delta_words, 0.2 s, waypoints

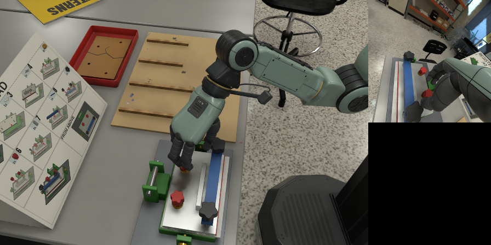R 29 663 451, 0 100 0, -74 0 -68, 50, tips 18 21 149, 31 90 150, 9 91 150, -13 48 79. Base. Camera 1705, 0 77 64, 100 0 0

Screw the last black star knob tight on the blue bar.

R left 1 down 5 away 17 tipaway 0 open 15t504486500i500501500m500501500r500500500 B500500500
